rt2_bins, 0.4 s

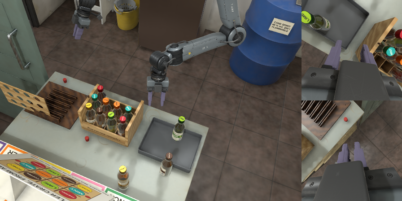R 407 -252 1125, 39 -8 -92, -21 -98 0, 15. L 373 321 1089, 27 27 -93, 74 -67 2, 46. Base. Camera 968 823 2134, -45 -40 -80, -73 68 6

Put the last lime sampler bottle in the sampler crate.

0 128 128 128 128 128 128 215 99 193 125 126 133 179 130 128 128 128
